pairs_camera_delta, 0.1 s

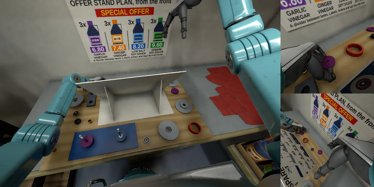R 142 -252 439, -10 88 47, -48 -46 75, 96, tips 15 -12 123, 21 106 124, 4 106 125. L -235 -31 704, 46 58 67, 0 75 -66, 27, tips 17 -18 107, 16 -78 108, 6 -44 67. Base. Camera 525, 0 -66 -75

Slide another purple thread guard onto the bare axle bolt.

R: position x=+0 y=+0 z=+0 thumb thumb_x=+0 thumb_y=+0 thumb_z=+0 | L: position x=-1 y=-8 z=-10 rotation rx=+0.1 ry=+0.0 rz=+0.0 grip=-15 thumb thumb_x=+0 thumb_y=-10 thumb_z=-3 index index_x=+2 index_y=+11 index_z=-4 middle middle_x=+0 middle_y=+0 middle_z=-3
